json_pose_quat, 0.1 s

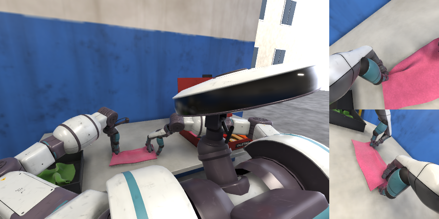R 732 -67 844, 6 5 -100, 81 58 8, 31, tips 21 33 152, 30 86 154, 6 85 154. L 812 149 850, -26 -4 -96, -96 7 26, 0, tips 21 -43 154, 29 -56 152, 6 -62 155. Base. Camera -70 241 1361, 87 -40 -28, -41 -91 2
{"right": {"position": [0.732, -0.067, 0.844], "rotation": [0.017, 0.455, 0.890, 0.036], "gripper": 0.031, "thumb": [0.021, 0.033, 0.152], "index": [0.030, 0.086, 0.154], "middle": [0.006, 0.085, 0.154]}, "left": {"position": [0.812, 0.149, 0.850], "rotation": [0.111, 0.677, -0.724, -0.073], "gripper": 0.000, "thumb": [0.021, -0.043, 0.154], "index": [0.029, -0.056, 0.152], "middle": [0.006, -0.062, 0.155]}, "base": [0.000, 0.000, 0.000]}

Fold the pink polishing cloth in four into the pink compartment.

{"right": {"position": [0.738, -0.067, 0.841], "rotation": [0.018, 0.513, 0.858, 0.029], "gripper": 0.063, "thumb": [0.022, 0.015, 0.152], "index": [0.030, 0.101, 0.153], "middle": [0.006, 0.101, 0.154]}, "left": {"position": [0.812, 0.149, 0.848], "rotation": [0.110, 0.677, -0.724, -0.073], "thumb": [0.023, -0.061, 0.149], "index": [0.029, -0.051, 0.150], "middle": [0.006, -0.058, 0.152]}}
